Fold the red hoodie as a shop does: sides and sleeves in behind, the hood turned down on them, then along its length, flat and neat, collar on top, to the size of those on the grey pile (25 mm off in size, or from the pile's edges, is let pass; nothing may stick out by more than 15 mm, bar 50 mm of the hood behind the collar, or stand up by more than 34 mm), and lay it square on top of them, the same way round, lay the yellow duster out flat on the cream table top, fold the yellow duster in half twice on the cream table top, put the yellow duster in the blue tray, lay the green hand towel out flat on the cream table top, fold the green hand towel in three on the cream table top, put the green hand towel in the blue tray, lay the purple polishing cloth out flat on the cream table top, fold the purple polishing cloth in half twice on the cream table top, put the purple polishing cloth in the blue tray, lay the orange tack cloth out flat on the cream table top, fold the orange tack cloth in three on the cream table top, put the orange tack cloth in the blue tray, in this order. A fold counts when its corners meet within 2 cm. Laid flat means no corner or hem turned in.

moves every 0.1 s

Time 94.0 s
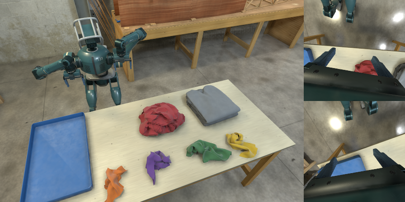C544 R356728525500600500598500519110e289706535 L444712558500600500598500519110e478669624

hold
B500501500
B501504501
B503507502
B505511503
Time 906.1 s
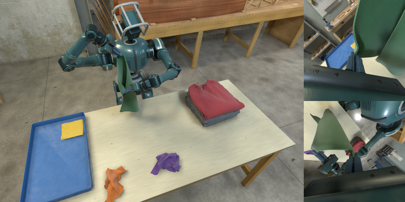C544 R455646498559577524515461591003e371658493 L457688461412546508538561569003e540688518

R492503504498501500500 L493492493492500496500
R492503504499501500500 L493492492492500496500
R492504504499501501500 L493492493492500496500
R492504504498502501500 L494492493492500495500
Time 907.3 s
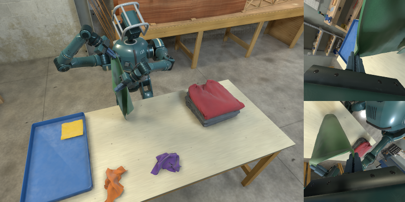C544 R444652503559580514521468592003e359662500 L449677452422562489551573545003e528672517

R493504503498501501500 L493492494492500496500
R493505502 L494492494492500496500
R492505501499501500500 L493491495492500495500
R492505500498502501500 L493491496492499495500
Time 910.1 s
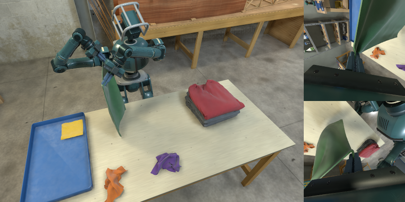C544 R429661503557582500529479593003e348671509 L434660446442567454573568506003e512655522

hold
hold
hold
hold
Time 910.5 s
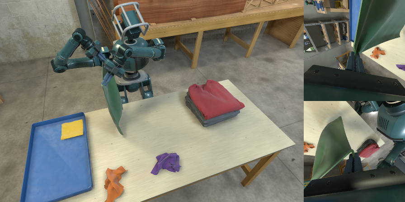C544 R429661503557582500529479593003e348671509 L434660446442567454573568506003e512655522

hold
hold
hold
hold
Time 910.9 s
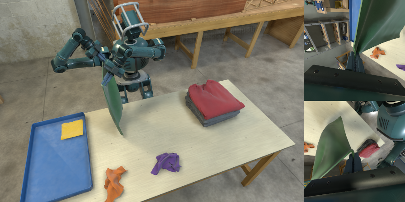C544 R429661503557582500529479593003e348671509 L434660446442567454573568506003e512655522

hold
hold
hold
hold
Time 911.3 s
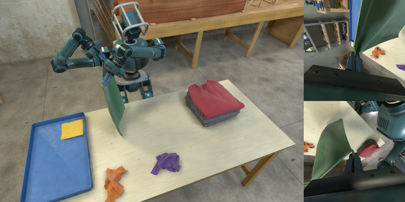C544 R429661503557582500529479593003e348671509 L434660446442567454573568506003e512655522

hold
hold
hold
hold
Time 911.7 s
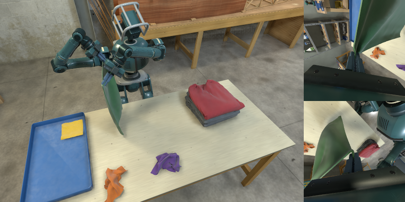C544 R429661503557582500529479593003e348671509 L434660446442567454573568506003e512655522

hold
hold
hold
hold
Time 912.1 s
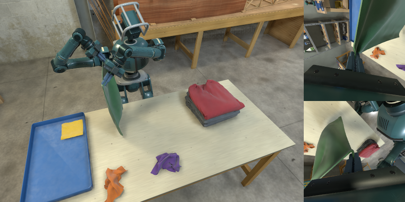C544 R429661503557582500529479593003e348671509 L434660446442567454573568506003e512655522

hold
hold
hold
hold
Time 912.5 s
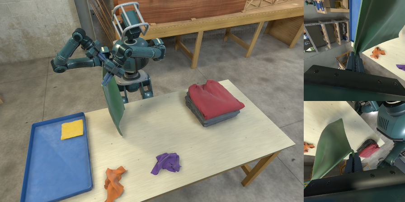C544 R429661503557582500529479593003e348671509 L434660446442567454573568506003e512655522

hold
hold
hold
hold
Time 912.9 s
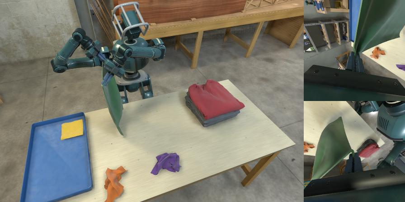C544 R429661503557582500529479593003e348671509 L434660446442567454573568506003e512655522

hold
hold
R494508500501501500500 L495509498
R488517498502502499500 L489518498
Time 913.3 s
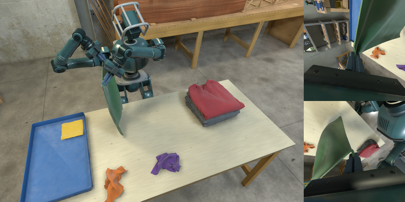C544 R428662503557582500530479593003e347672510 L434662446442567454573568506003e511656522

R485520497502502499500 L486522499499499501500
R487521497502502500500 L487521500
R495522499502502502500 L495522500
R503522501501501504500 L504522501
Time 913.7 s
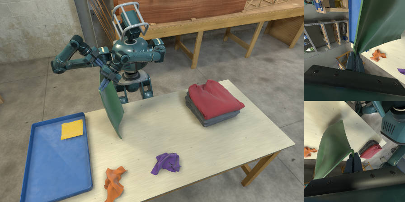C544 R423672502557582501532477592003e341679517 L429671446442566453573568506003e512660520

R515516501499499505500 L517517501501501500500
R524510502498497504500 L526511501502501499500
R528507503498496504500e513487481 L530508502502501498500
R528507503498496503500 L528507503502502498500
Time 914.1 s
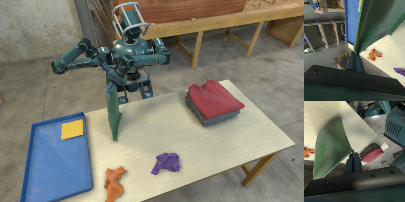C544 R432677502551586501530481593003e345676511 L438677447442568455574567507003e523663519

R526507503498496503500 L525507504502502499500e523502502
R523508502498496503500 L523508503502501499500
R523508502498496502500 L523508502502501499500
R523509502498496502500 L522509502502502499500
